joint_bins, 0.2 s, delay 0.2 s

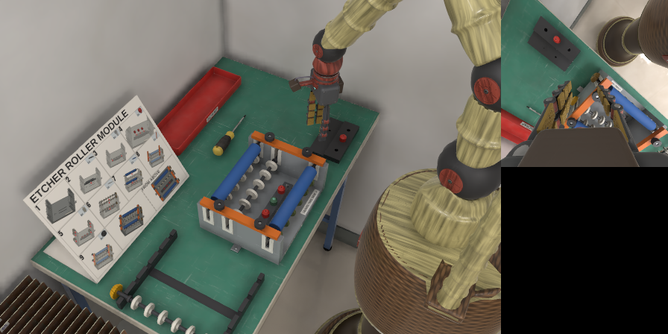R joints 25 3 36 110 -1 31 113, 425 -188 182, 0 -1 -100, -67 74 0, 56. Torso joints 357. Base. Camera 95 818 1232, 31 -57 -76, -88 -48 0

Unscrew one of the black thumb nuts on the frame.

123 127 128 129 127 127 164 108 128 128 128 128
